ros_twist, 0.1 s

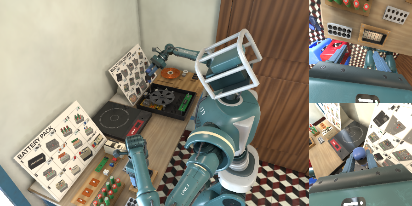R 589 -373 1021, 46 68 -57, 82 -57 -1, 32. L 312 312 970, 0 -1 -100, 1 -100 1, 80. Base. Camera -23 805 1856, 34 -69 -64, -91 -41 -4

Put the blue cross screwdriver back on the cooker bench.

right_twist: {linear: {x: 0.001, y: 0.000, z: 0.000}, angular: {x: 0.02, y: 0.00, z: -0.69}}
right_gripper: {position: 0.000}
left_twist: {linear: {x: 0.000, y: 0.000, z: 0.000}, angular: {x: 0.00, y: 0.00, z: 0.00}}
left_gripper: {position: 0.080}
cmd_vel: {linear: {x: 0.000, y: 0.000}, angular: {z: 0.00}}
